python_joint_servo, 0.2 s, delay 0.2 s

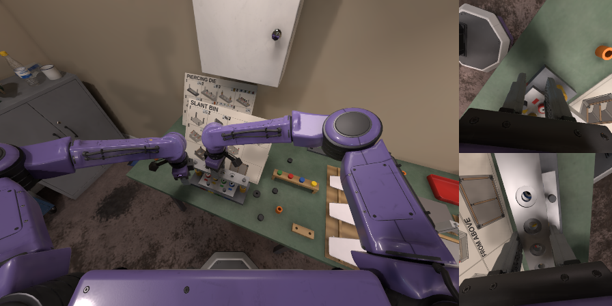R joints 104 5 65 86 -50 -81 30, 467 46 113, 0 -1 -100, -92 38 0, 44. L joints 105 49 60 115 -65 -82 4, 445 182 91, -1 0 -100, 99 13 -1, 31. Torso joints 783. Base. Head 0 52. Camera 127 0 672, 62 0 -79, 0 -100 0
right.servo_j([1.823, 0.096, 1.134, 1.509, -0.871, -1.417, 0.525])
right.gripper.move(0.044)
left.servo_j([1.829, 0.851, 1.051, 2.002, -1.132, -1.435, 0.077])
left.gripper.move(0.031)
torso.move(0.783)
base.move(0.000, 0.000, 0.000)
head.move(0.001, 0.906)

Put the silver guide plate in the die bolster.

right.servo_j([1.739, 0.075, 1.102, 1.479, -0.962, -1.353, 0.519])
right.gripper.move(0.034)
left.servo_j([1.830, 0.854, 1.050, 2.008, -1.136, -1.435, 0.080])
